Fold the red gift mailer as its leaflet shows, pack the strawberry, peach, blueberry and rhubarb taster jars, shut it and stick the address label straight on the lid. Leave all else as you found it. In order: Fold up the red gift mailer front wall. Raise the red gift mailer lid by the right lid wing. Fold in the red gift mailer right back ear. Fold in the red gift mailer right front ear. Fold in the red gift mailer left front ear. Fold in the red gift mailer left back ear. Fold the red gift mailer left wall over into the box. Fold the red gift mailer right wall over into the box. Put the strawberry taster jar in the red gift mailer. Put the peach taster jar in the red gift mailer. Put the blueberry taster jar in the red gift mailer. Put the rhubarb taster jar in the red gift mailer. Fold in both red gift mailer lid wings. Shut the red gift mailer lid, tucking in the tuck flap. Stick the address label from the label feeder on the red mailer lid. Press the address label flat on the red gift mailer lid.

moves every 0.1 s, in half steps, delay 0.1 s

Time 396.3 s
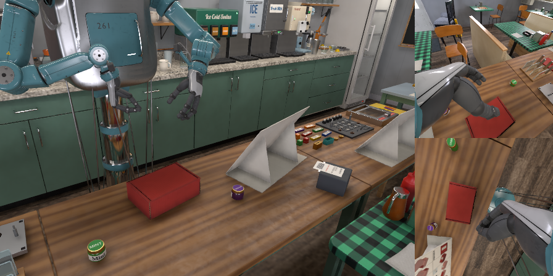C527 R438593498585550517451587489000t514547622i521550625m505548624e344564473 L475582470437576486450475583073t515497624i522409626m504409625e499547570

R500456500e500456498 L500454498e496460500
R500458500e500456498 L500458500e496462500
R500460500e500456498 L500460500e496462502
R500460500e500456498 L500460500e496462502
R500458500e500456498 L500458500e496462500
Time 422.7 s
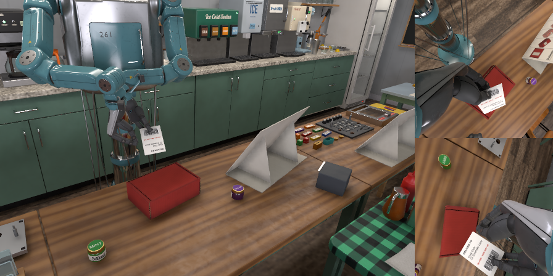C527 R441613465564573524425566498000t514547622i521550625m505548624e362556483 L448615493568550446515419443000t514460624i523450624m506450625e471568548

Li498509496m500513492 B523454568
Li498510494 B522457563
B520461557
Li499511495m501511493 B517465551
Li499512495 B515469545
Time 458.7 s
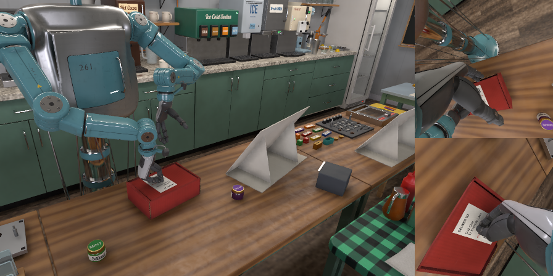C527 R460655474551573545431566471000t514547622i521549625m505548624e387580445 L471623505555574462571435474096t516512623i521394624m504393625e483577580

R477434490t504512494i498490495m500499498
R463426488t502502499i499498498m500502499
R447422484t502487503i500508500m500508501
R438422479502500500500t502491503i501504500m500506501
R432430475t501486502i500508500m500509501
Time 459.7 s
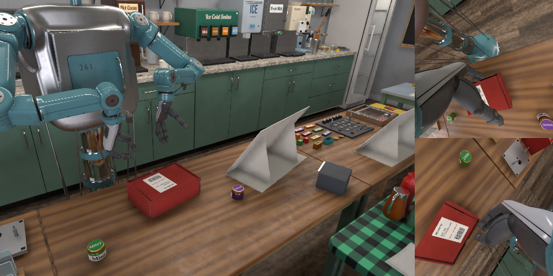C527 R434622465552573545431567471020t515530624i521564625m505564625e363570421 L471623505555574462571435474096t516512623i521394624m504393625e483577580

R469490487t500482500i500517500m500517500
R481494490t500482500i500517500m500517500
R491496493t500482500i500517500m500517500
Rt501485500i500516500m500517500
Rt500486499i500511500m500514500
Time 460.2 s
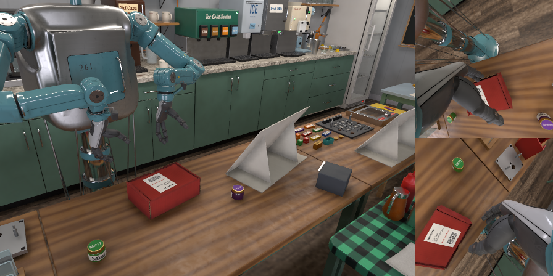C527 R427619461551573545431566472075t515502625i521592626m504592625e356568417 L471623505555574462571435474096t516512623i521394624m504393625e483577580

Rt500491498i500508498
Rm500504500
hold
Rt500499500
hold
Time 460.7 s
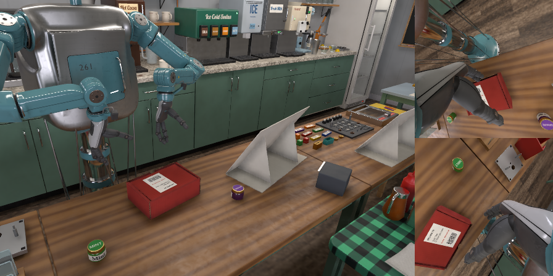C527 R427619461551573545431566472096t515488623i521606624m504606626e356568417 L471623505555574462571435474096t516512623i521394624m504393625e483577580

hold
hold
hold
hold
hold
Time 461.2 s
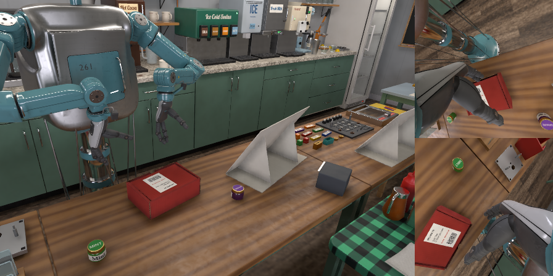C527 R427619461551573546431566472096t515488623i521606624m504606626e356568417 L471623505555574462571435474096t516512623i521394624m504393625e483577580

hold
hold
hold
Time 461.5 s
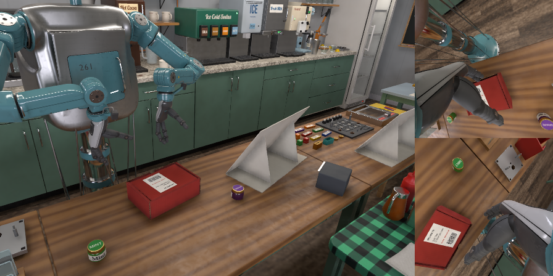C527 R427619461551573546431566472096t515488623i521606624m504606626e356568417 L471623505555574462571435474096t516512623i521394624m504393625e483577580

hold
hold
hold
hold
hold
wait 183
done
